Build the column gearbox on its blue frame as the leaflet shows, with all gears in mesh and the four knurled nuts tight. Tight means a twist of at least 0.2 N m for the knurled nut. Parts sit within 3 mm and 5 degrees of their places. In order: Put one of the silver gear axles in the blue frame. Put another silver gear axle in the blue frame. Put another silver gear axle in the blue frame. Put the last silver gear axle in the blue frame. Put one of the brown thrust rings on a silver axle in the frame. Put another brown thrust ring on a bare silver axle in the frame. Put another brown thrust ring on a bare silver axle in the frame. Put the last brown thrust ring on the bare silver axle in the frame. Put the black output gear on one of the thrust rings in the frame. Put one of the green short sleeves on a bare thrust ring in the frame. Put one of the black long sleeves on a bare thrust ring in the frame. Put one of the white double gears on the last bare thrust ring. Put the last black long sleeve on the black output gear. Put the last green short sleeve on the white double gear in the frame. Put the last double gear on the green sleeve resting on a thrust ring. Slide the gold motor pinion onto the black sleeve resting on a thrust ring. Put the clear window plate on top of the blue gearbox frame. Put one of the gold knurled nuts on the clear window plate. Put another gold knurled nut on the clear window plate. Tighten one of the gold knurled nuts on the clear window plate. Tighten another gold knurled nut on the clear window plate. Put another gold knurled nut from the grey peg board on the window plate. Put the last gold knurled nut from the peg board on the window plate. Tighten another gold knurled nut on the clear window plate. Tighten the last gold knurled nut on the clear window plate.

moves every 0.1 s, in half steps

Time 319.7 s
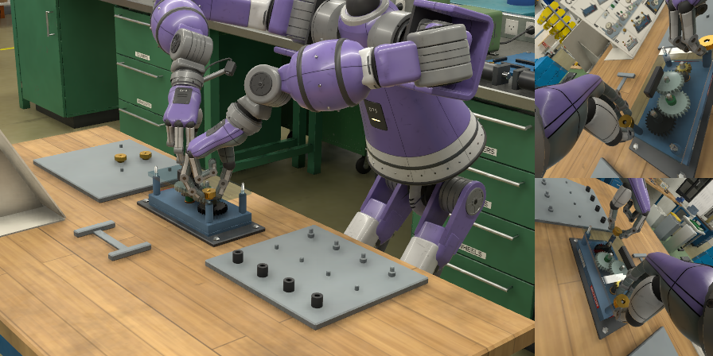C520 R462641670500600501479501402018t514529624i524561626m506562625r490540559e448576765 L476641624500600500600500496018t515469624i524436625m506437625r490458557e570574603

R500500500498572500500r500501498 L500498500500572502500r500499498
R502498502500574500500 L500500500500574500500e490534497
R502498500500580500500 L498500500500578500500
R502500500500584502500i498489496r500501499 L498500500500584500500
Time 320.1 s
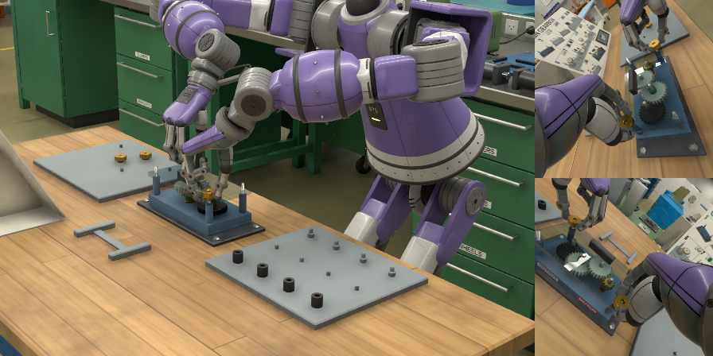C520 R462641670500600500429500430018t514529624i524561626m506561625r490541557e447577757 L476641623500600499582500443018t515469624i524436625m506437625r490457555e568580603

R502500500502592502500e506490405 L500500500500594500500e439538515
R502500500502606500500 L500500500500606500500
R502498500502616500500r500501499e522498385 L500500500500616500500
R504500500502616500500e532470390 L500500502500618498500
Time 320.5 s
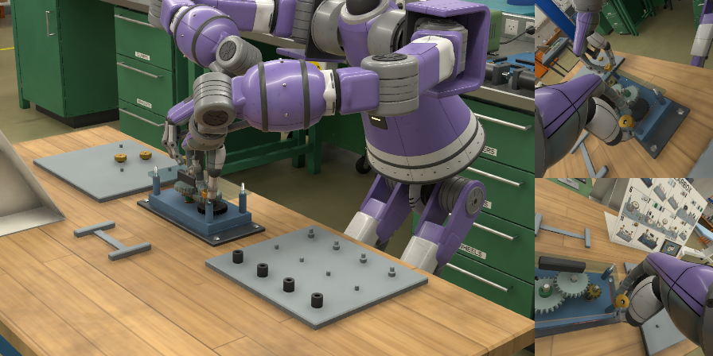C520 R462641670501600499400501500018t514529624i524561625m505561625r490543556e449577736 L476641623499600500517501402018t516469624i524436625m506437625r490457555e551587608

R504500500502606502500e544440403 L500500502498608498500
R504498500502584502500e544436427 L500500502498586498500
R504498500502562500500t502508498i499495498m500496498e533458452 L502500502498562498500t500490497i499505498m500504498
R504498498502538500500t499500500i500499500m500499500 L502500502498540498500t499500500i500500501m500500501
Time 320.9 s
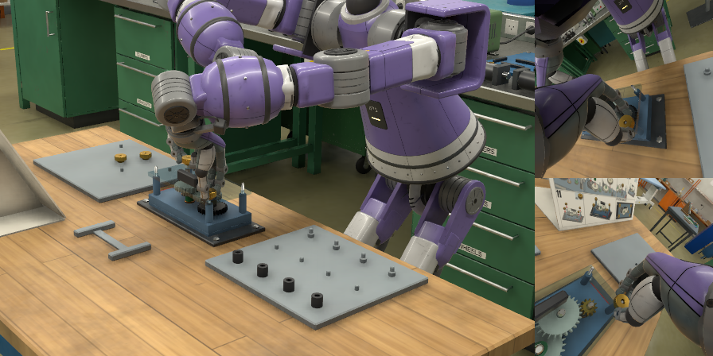C520 R462641670500600500416500554018t514528624i524561625m505562625r490543556e457566721 L475641623499600501462501407018t516470625i524436625m506437625r490457555e532588621

R504498498502506500500t500499500i500501500m500501500 L502500502498508498500t500501500i500499500m500499500
R504498498502472500500t500498500i500501500m500501500 L502500500498472498500t500501500i500498500m500498500
R502498500500436498500t501498500i500502500m500502500e490482533 L502500498498436498500t500501499i500497499m500497499e561496449
R502500500500406498500t500497500i500502500m500502500 L502500498498406498500t500501500i500496500m500496500
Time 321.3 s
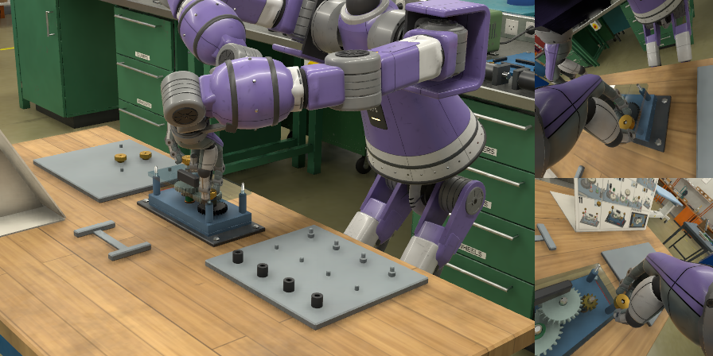C520 R462641670500600500404500527023t514526624i524564626m505565626r490543556e457564723 L475641623500600500490500401023t515472624i524434625m506434625r490457555e537588617

R502500500500388500500t501496500i499508499m500507499r500498504e476482579 L502498500500388500500t500506499i500494500m500494500r500501504e613492429
R500500502500382500500t501497500i500507499m501507499r500499505 L502498500500380500500t500505500i500497500r500501505
R500500502500388500500i500505500m501505500r500500506e475498605 L504498500502386502500i499498500r500501505e608476456
R500500502500394500500m501501500r500499506 L502500500502392502500m501499500r500501506
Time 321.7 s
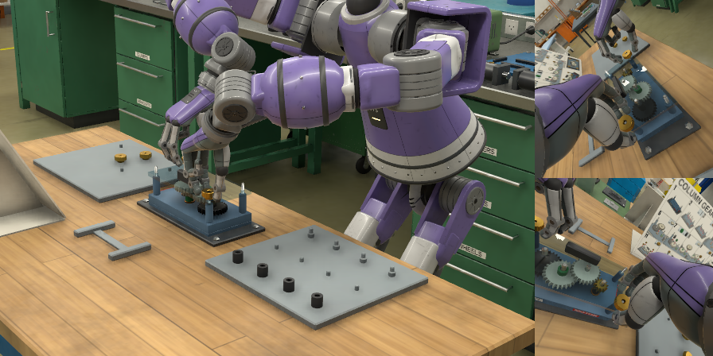C520 R463641670500600501411500455033t514523624i524571625m506571625r490542560e452562742 L476641623501600499560499420033t515477624i524430625m506430625r490458560e560585605

R500500502500400500500r500499505e489508598 L500498500502398502500r500501505e565446487
R498500502500414498500m500499500 L500500502500412502500r500501505
R496500502500428498500r500499502 L502498502500428502500
R498500500500434498500e506488534 L502500502500434502500
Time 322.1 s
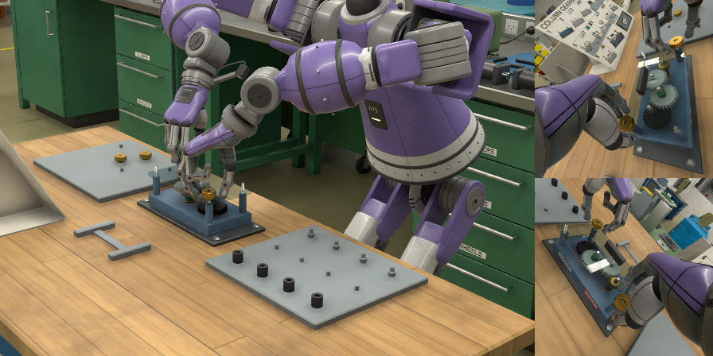C520 R463641670499600501457501410033t515523624i524571626m506571625r490541565e450564758 L476641624500600499596500473033t515477624i523429625m507429625r490460566e569574604

R498500500500436498500r500500501e510472517 L502500502500436500500e501474506
R498498500500440498500 L500500502500440500500e500508498
R498500498498444500500e499506508 L498500498500442500500
R498500496498444500500e486548518 L498500498500442500500
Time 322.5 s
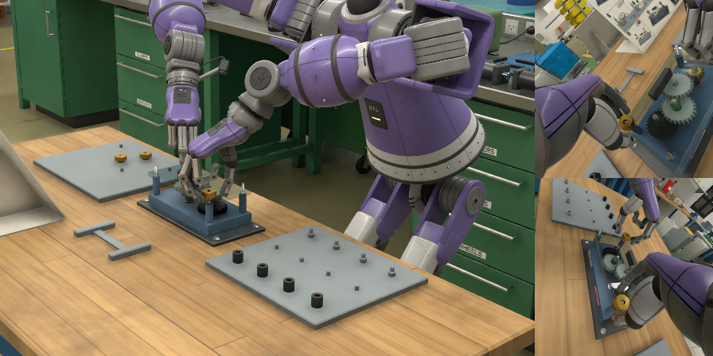C520 R463641670499600500506500400033t515523624i524571626m506570625r490540566e451560761 L476641624501600500597500523033t515477624i523429625m507429625r490460566e568572604

R498502500500438500500e478584519 L498500500500438500500
R498500500500430500500e477596511 L498500502500432500500
R500500500500426500500 L500500500500428500500
R500500500500418500500e489574469 L500500500500418500500
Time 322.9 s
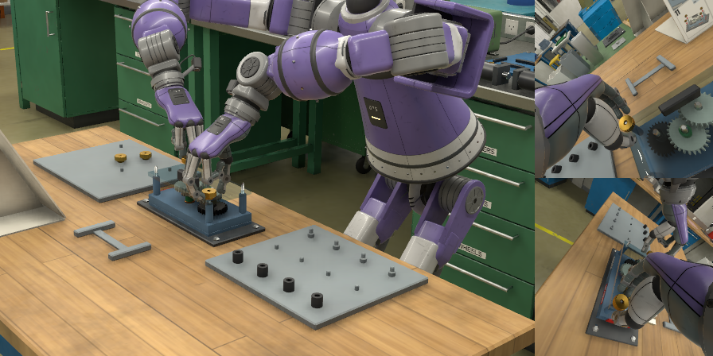C520 R462640670499600500547500412033t515523624i524571626m506570625r490540566e447577762 L476640624500600500578500562033t515477624i523429625m507429625r490460566e561571606

R500502500500400500500 L500502500500400500500e417498535
R500502502500398498500 L498500500500398498500
R500498498500414500500 L496498500500416498500
R502504498502436500500t500504501i500494500m500495500 L502506502500436498500t500495500i500505500m500504500
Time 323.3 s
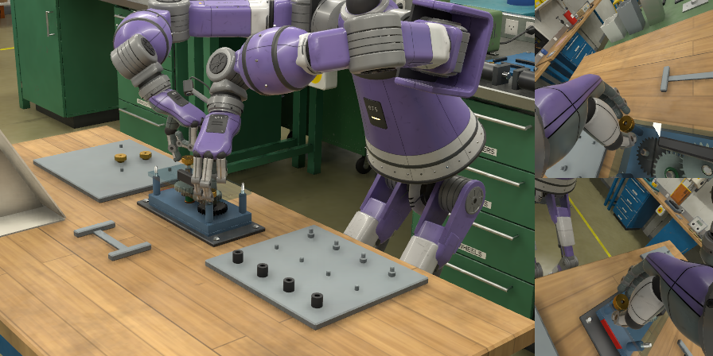C520 R462641670500600499595499468033t515523624i524571626m506570625r490540566e447586748 L476641624500600500516500599033t515477624i523429625m507429625r490460566e545572614

R500500498500462502500 L502500502498462500500
R500500500500478502500i500494499m500495500 L500500502500478500500t500495500i500505500m500505500
Rt500505500i500494500m500495500 Lt500496500i500505500m500505500
Rt500506500i500495500m500495500 Lt500496500i500505500m500505500
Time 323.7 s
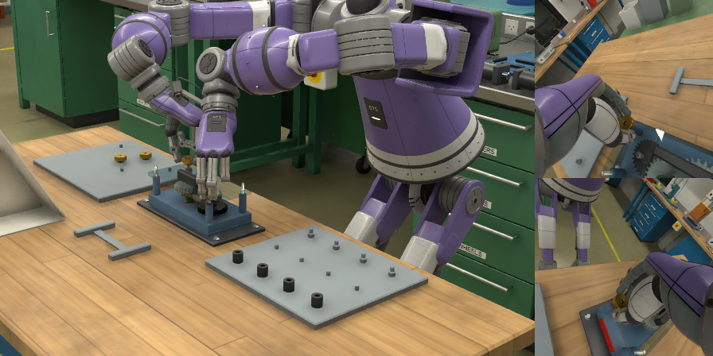C520 R462640670500600499598500481022t515527625i524564626m506564625r490540566e447587743 L476641624500600500501500600022t515472625i524435626m507435625r490460566e541573616

Rt500501499i500501500m500495500 Lt500501500i500503500m500505500
Rt501504499i499498499m500499499 Lt500495498i500503499m500502499
R500500500500510500500t501511497i499494498m500497498r500500498 L500500502500512498500t501487496i499506498m499504498r500500497e504492498
R500500500500534500500t501513497m500497498r500500497 L500500502500534498500t502480494i499508497m499507496
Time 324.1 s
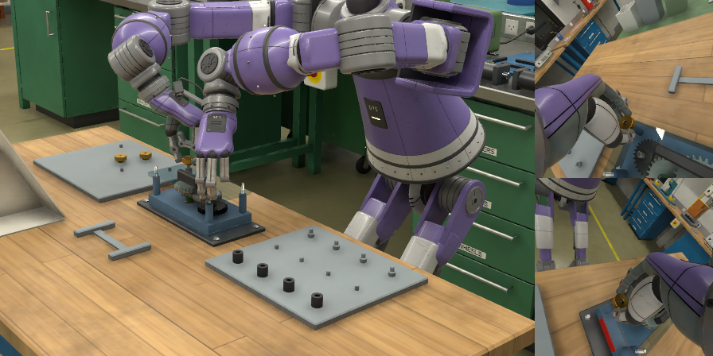C520 R462640670500600500597500476020t514528625i524563625m506563625r490540565e447587743 L476641624501600500508500600020t516471624i524436626m506436625r490459565e541572616

R500500502500562500500t501514496i499493498m500495498 L500500500500562500500t501482495i499509497r500500497
R500500502500592500500t503514496r500500497e495482581 L502500500500592502500t501482495i499510497m500508497r500500497e574492458
R500500500500604500500t504514496i498493498m499494498r500500497 L502500500500604502500
R502500500500598500500t504516496i498492498m499493498e505460568 L502498500500596500500r500500497e579500467
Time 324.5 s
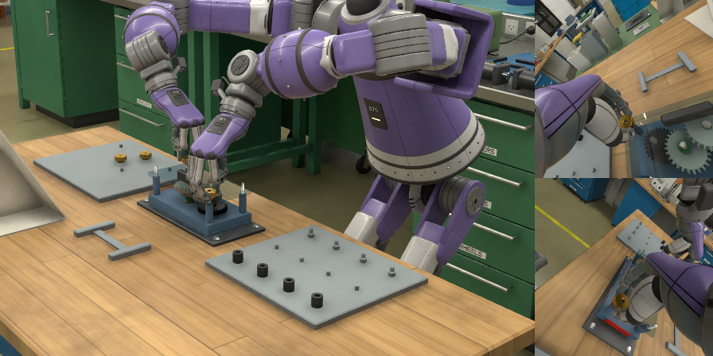C520 R462641670499600501561501421018t513529624i524563625m506562625r490541561e446584758 L476641624500600499567500574018t516469624i525436625m506437625r490459561e554571609

R502500500498590500500t505518495i498491497m499493497r500500497 L500498498500588500500t500484495r500499497
R502500502498580500500t504519494i499490497m500493497 L500500498502582500500
R502500502498576500500r500501497 L500500500502576502500r500499497e543498489
R502500502500572500500r500501497 L500500500502572502500
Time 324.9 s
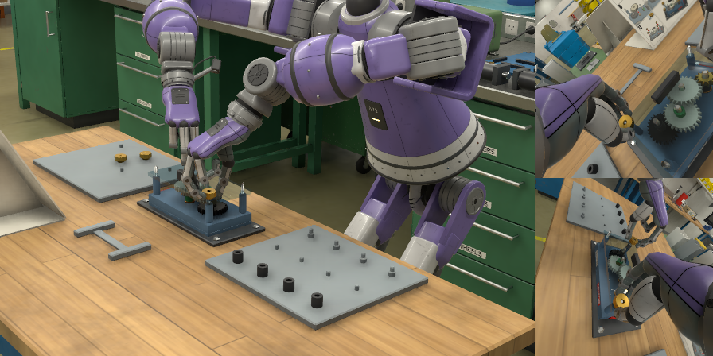C520 R462641670499600500507500400018t513529624i524562625m506562625r490541558e448576765 L476641624500600499597500524018t516469624i525437625m506437625r490458558e566572605

R502500502500572500500e500500498 L502500500500572500500e522496496
R502500500500570500500 L500500498500570500500r500499499
R502500500498570500500t506518495r500501499 L500500500500568502500
R502500500500572502500 L500498500500570502500
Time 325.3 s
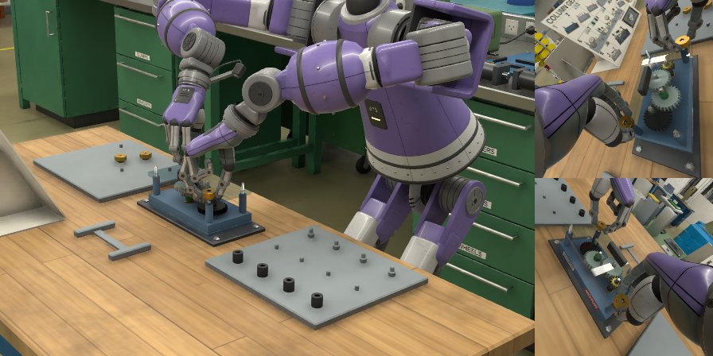C520 R462641670500600500457500410017t513530624i525562625m506563625r490542556e448576763 L476641624500600500597500474018t516470624i525437625m506437625r490457556e570574603

R502500498500576502500e498494442 L500500498500576500500e485562496
R502500498500584500500 L500500500500586500500
R502500498500590500500 L500500500500590500500
R502500498502604502500t507518495m500491497r500501500e510494390 L500500500500604500500
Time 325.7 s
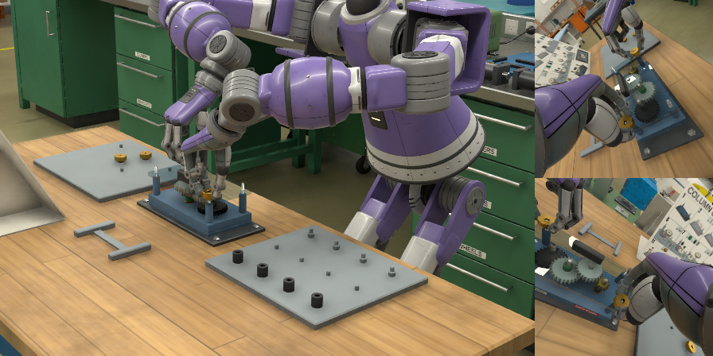C520 R462641670501600499412501453017t513530624i525562625m506563625r490542556e447576749 L476641623500600500562500421018t516470624i525437625m506437625r490457556e563585604

R502500498502612502500 L500500500500614500500e398518539
R502500498502616502500e530480386 L500500500498618500500
R502500498502610500500e543448399 L500500500498610500500
R502498498502594502500e543446419 L500500500498592498500
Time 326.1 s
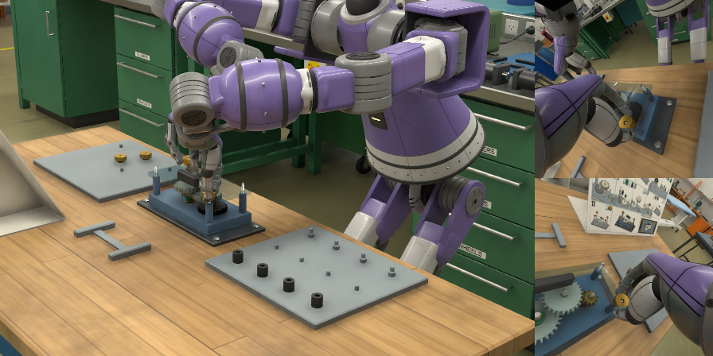C520 R462641670501600500405501532017t515530624i525562625m506563625r490543556e453571727 L476641623499600501485501401018t516470624i524437625m506437625r490457556e541588614

R502498498502570502500t503512497i498493498m500494498e534464444 L500500502498570498500t499489497i498506498m500505498
R502498498502544502500t500503499i499498499m500499499e523476467 L500500502496546498500t500497500i500501500m500501500
Rt500499500i500501500m500501500 Lt499500500i500499500m500499500
R502500498500486500500t500499500i500501500m500501500 L502500498498486498500t499501500i501498500m500498500
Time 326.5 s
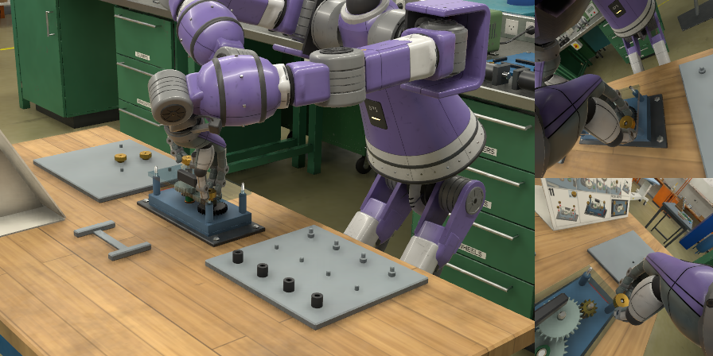C520 R463641670500600500416500554020t514529624i525564626m506565625r490543556e458565719 L476641624499600501461501408021t517472625i524436626m506437625r490457556e531588622

R500500500500454500500t501498500i500502500m500501500e494484523 L502500498498454498500t499501499i500498500m500497500
R500500500500426500500t500497500i500502500m500502500 L502500498498426498500t499502499i500497500m500497500
R500498500500406500500t500494500i500506500m500506500r500499502 L502500498500406500500t500505500i500494500m500494500r500501502
R500500500500398500500t500495500m500506500r500498506e478484577 L502500500500396500500t499505500i500495500r500501505e610494438
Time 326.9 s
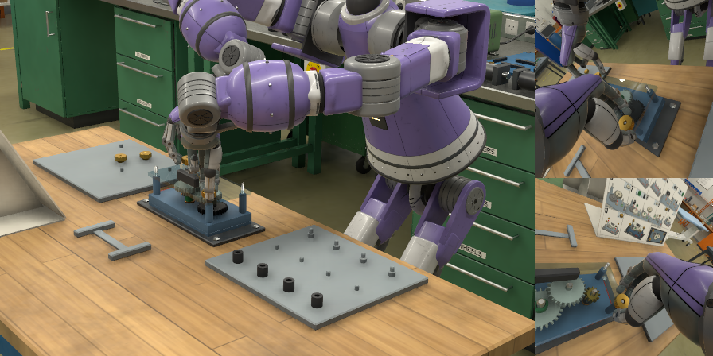C520 R463641670500600500400500499029t514525624i525568626m506568625r490543557e455562728 L476641623500600500517500401029t516475624i525432625m506432625r490458557e544589612

R500500502500400500500t501497500i499504500m500504500r500497507 L502498500500396500500t499503500i499497500r500502506
R500500502500400500500m500501500r500498507e478498595 L502498500500398502500r500502506e596478461
R498500502500400498500 L500500500500398502500r500501505
R498498502500408498500r500500503 L500500500500408502500e565458485
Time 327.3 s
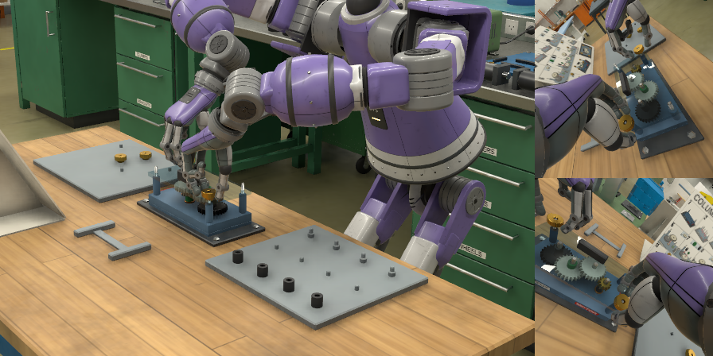C520 R463641670500600501426500433033t515523624i524571626m506571626r490540565e451561747 L476641624501600499579499438033t515477624i524430625m506430625r490460565e564584604

R498500502500418500500e492516577 L500500502502418502500e542448497
R498500500500424500500 L500498500500422504500r500500501
R498502502500430498500 L502502502500428502500
R498498500500430498500 L502498502500430500500e504482502
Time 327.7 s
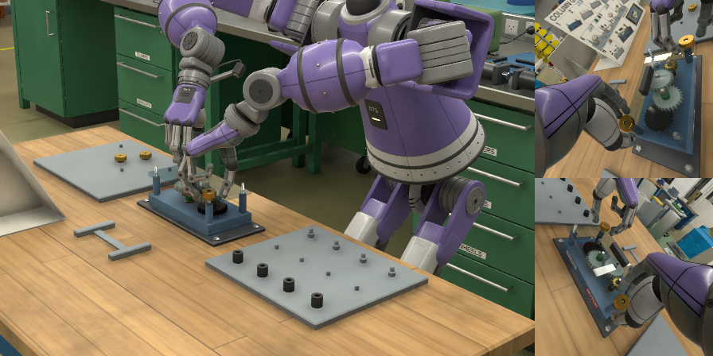C520 R463640670499600501467501406033t515523624i524571626m506571626r490540566e450564760 L476641624500600499599500483033t515477624i524430625m506430625r490460566e570573603

R498502500500434498500e502498518 L500500502502434500500
R496500496498442498500t500501500i500498500m500498500e496522515 L498500498500440500500i500501500
R498500498500456498500t500505500i500494500m500494500 L500502498500454500500t500496500i500505500m500504500
R498498500500470500500 L498496500500470502500
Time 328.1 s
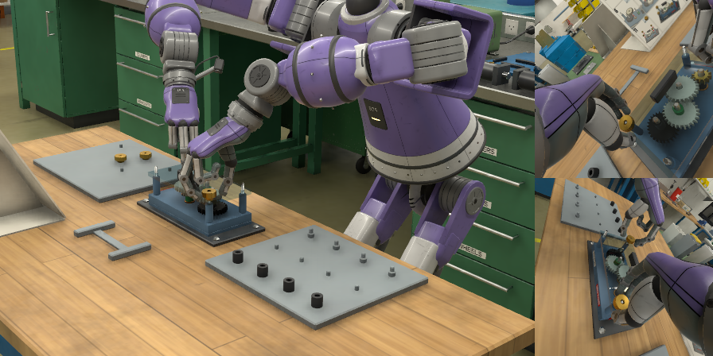C520 R462640670500600500511500401027t515525624i524567626m506567626r490540566e450566763 L476641624500600500596500528029t515475624i524432625m506431625r490460566e568573604

R500500500500484500500t500505500i500494500m500494500 L500500500500484500500i500505500m500504500
Rt500505500i500494500m500494500 Lt500497500i500505500m500504500
Rt499500500i500494500m500494500 Lt500497501i500501500m500504501
Rt500502499i500498499m500498499 L500500500500500500500m500504500
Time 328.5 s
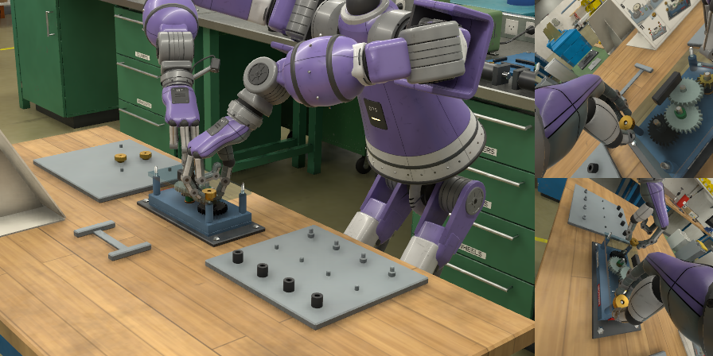C520 R463640670500600500516500401021t515527625i524563626m507563626r490540566e449567763 L476640624500600500594500533022t515472624i524435626m506435625r490460566e567573604

Rt500509497i499496498m500496497r500500499 Lt500496500m501500500
Rt501518495i498493497m499493496r500500497 Lt500495499i499506499m500503499
Rt503529490i498486496m499487494 Lt501483494i499512497m500508496r500500498
Rt505541481i497479492m499480490r500500497 Lt503474490i498517495m499514494r500500497
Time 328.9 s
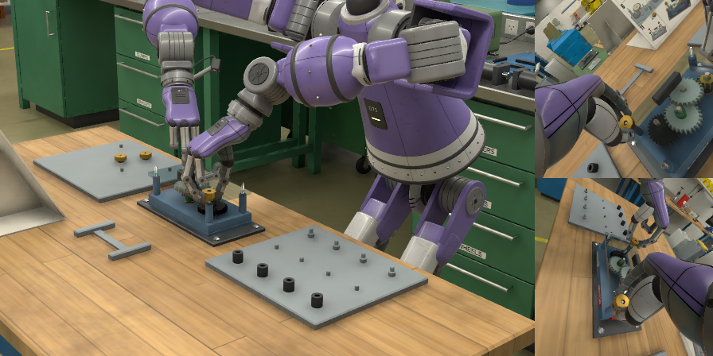C520 R463641670500600500516500401017t516530624i524561625m506563625r490540563e449567763 L476641624500600500594500533019t515470624i524436626m506436625r490460565e567573604

Rt505541479i496479491m499479489r500500497 Lt504470487i497518494m499516493
Rt505542479i495479491m498477489 Lt504469487i497518494m499517493r500500497
Rr500500497 Lt505468486i497518493r500500497
Rr500501497 L500500500t505465484i496521492m499518492
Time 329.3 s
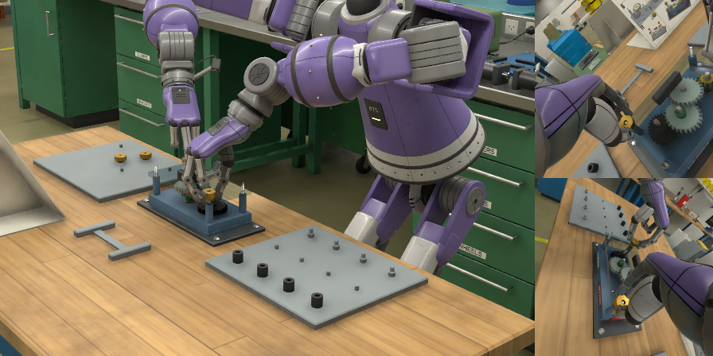C520 R463640670500600500516500401017t516530624i522561625m509563625r490540560e449567763 L476641624500600500594500533017t515469624i525437626m506437625r490460562e567573604

Rt504542478 Lt505464482i495521491m499519490r500500497
R496500500500508502500r500501497e498506504 L500500500500508500500m499518491
R496500502500518502500e499510506 L500500500500518500500t507461480i496523490m500519490r500499497
R496502502500532500500 L500500498500532500500t507460479i497524490m501520490
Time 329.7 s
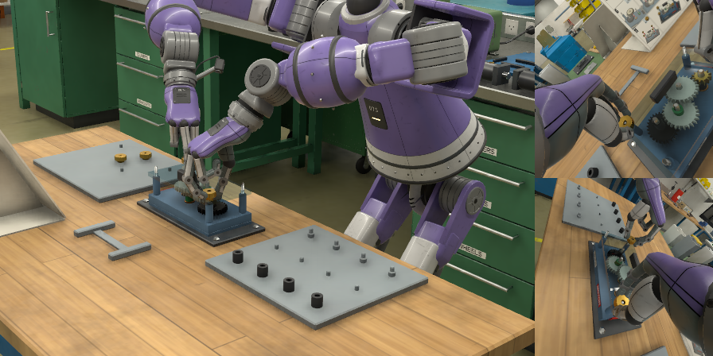C520 R463640670500600500507500400017t515530624i522561625m510563626r490542557e449568763 L476641624500600500597500524016t515468624i521436626m502440624r490459558e568573604

R496502502500546500500t505542478m495477488r500501499 L502500498500544498500i498525489r500499498
R496502502500554500500 L500500498500552500500t504461479i499527489m504516491r500499498
R496502502500554502500 L498500500500552500500t501462479m503515492
R494500503500556502500 L498500502500554500500
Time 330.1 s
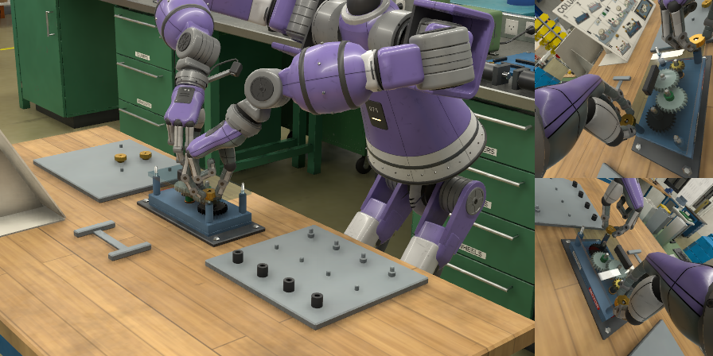C520 R463640670500600500470500405016t515531624i522561625m506563626r490543556e449568762 L476641623500600499599500487013t519467623i529438626m505441624r490458556e570575603

R494500501500556500500 L498500504500554500500
R494500503500548500500 L498498504500548500500t500462480i490524489r500499500e494522499
R494500503500538502500 L498498504500538500500
R494500503500524502500 L497498506500524500500
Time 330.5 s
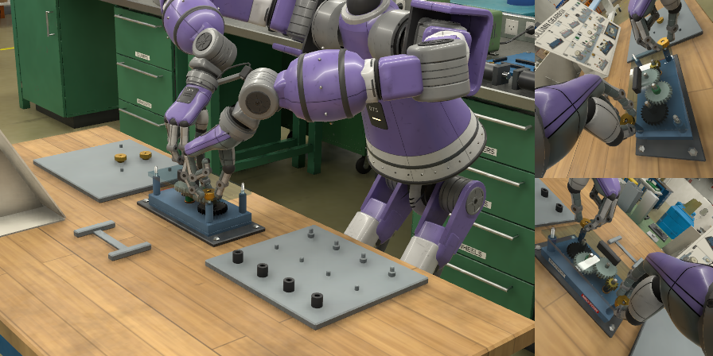C520 R463640670500600500443500418016t514531624i522560625m506563626r490543556e449569757 L476641623500600500590500457010t520466623i532441625m503441624r490457556e569580603

Lt498463481m502517491
L499498506
hold
R498500502500500500500 L498500502500500500500t498463480i487522489
hold
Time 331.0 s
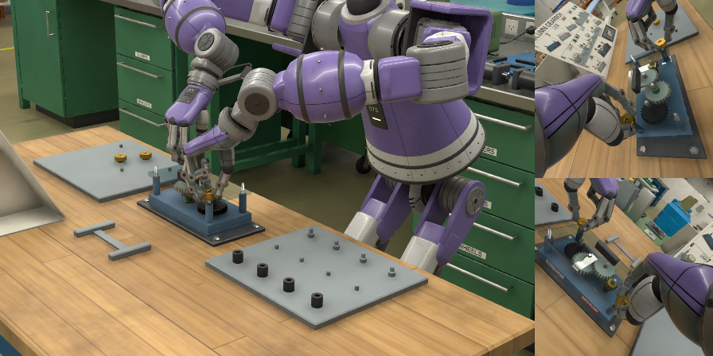C520 R463640669500600500442500419016t513531624i522560625m506563626r490543556e449569756 L476641623499600500590500456011t520466623i532441625m504441624r490457556e569581603

R498500502 Li487523488
hold
hold
R498500500500500500500 L498500500500500500500
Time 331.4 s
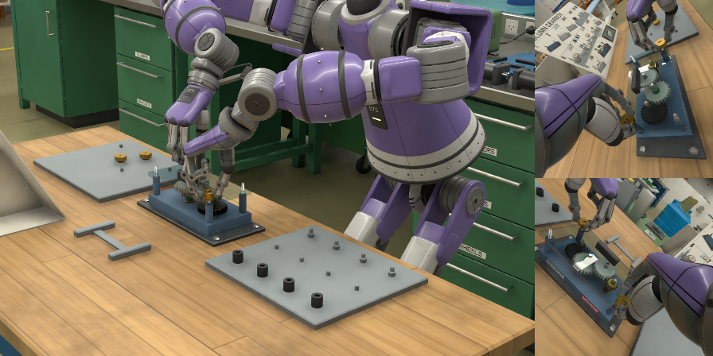C520 R463640669500600500442499419016t513531624i522560625m506563626r490543556e449569756 L476641623499600500590501456012t519466623i529439625m504440624r490457556e569581603

hold
hold
Lt499463480m500521489
R498500502500498500500t505526490i499488495m499485493 L498500498500496500500t498476490i493517493m501513494
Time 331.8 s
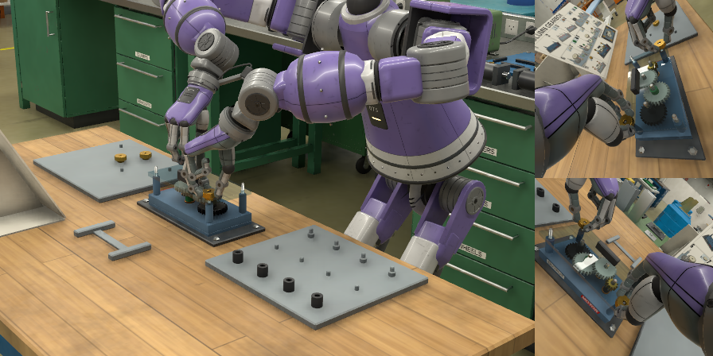C520 R463640669500600499442499418016t513531624i522560625m506563626r490543556e449569756 L476641623499600500590501456014t518467623i528440625m507437625r490457556e569581603

R494500505502494500500t501505499i500498499m500497499 L498500500500490500500t500496499i499503499m499503499
R492500505502488500500t500499500i500501500m500501500 L498498502500484498500t500500499i500499500m498501500
R492500505502480500500t499499500i499501500m501501500 L498498500498478498500t501500500i501498500m499500500
R494502503500470500500t499499500i499501500m500502500 L498500500498468500500t501501500i500497500m499499500
